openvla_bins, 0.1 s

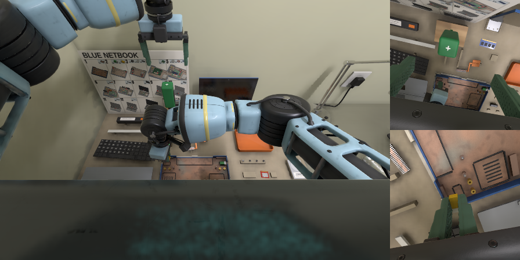R -107 101 582, -1 59 81, -16 80 -58, 11. L -90 -224 498, 0 58 81, 100 0 0, 110. Base. Head 0 54. Camera 1417, 0 -58 -81

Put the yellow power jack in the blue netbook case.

127 131 129 128 123 121 0 128 128 128 128 128 128 255 128 128 128 128 128
